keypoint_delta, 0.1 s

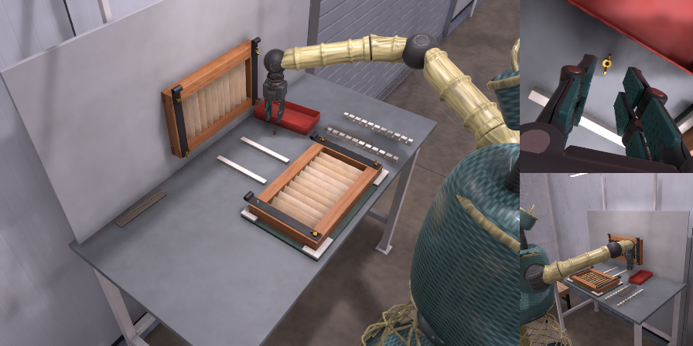R 54 1043 1427, 0 100 0, 94 0 -33, 32. Base. Camera 1127, 0 69 72, 100 0 0

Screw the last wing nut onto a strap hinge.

R500510500515501495485501506 B500500500
